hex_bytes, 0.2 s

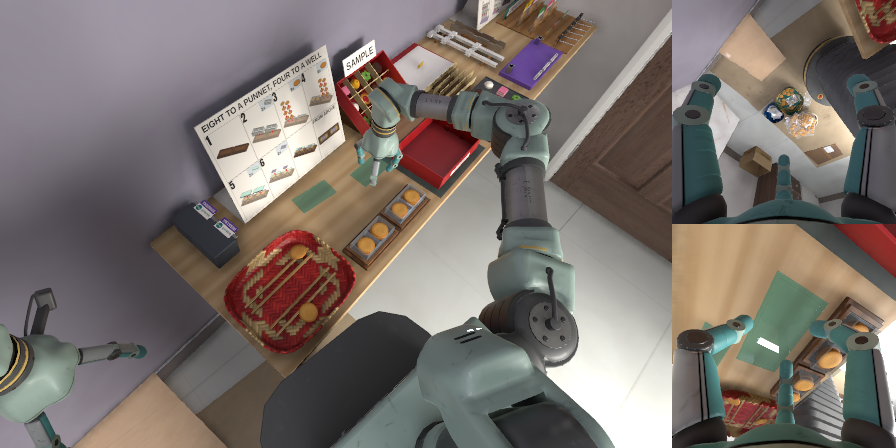R 144 789 670, 0 100 0, 74 0 -67, 69, tips 0 -47 147, 33 22 146, -33 23 146. L -327 579 80, 0 100 0, 77 0 63, 142, tips 0 82 147, 71 -41 147, -71 -41 147. Base. Camera 873, 4 85 53, 100 -5 0

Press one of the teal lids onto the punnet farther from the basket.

8119968058018037DD9F58008008008008008008008008007FF8057FE800800800000800800800800800800800800800800800800
